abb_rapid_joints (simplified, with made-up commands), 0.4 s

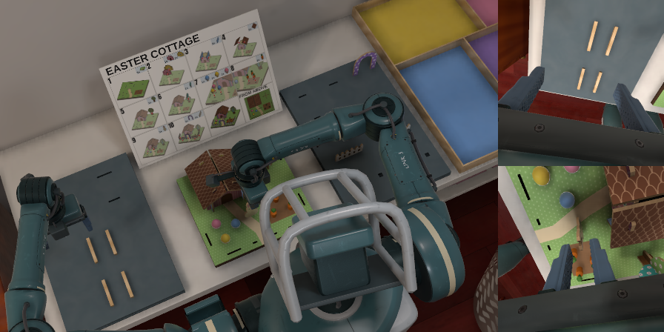R joints 89 16 -95 100 -92 85 -6, 405 -1 108, 0 0 -100, 100 0 0, 24. L joints 127 68 -125 93 -77 89 21, 451 419 216, 0 0 -100, 1 -100 0, 90. Torso joints 380. Base. Camera -272 242 1614, 45 -16 -88, -41 -91 -4
T_ROB_R: MoveAbsJ [88.7,16.0,-95.4,99.8,-92.2,84.7,-6.2], v10, fine, tool0;
T_ROB_R: g_MoveTo 23.6;
T_ROB_L: MoveAbsJ [126.9,67.7,-125.1,93.1,-76.8,88.8,21.5], v10, fine, tool0;
T_ROB_L: g_MoveTo 89.8;
Set_torso [379.5];
Set_base [0.0,0.0,0.0];

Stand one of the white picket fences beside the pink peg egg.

T_ROB_R: MoveAbsJ [91.9,27.2,-93.0,105.9,-89.0,87.7,-11.7], v200, fine, tool0;
Set_base [0.1,0.0,0.0];
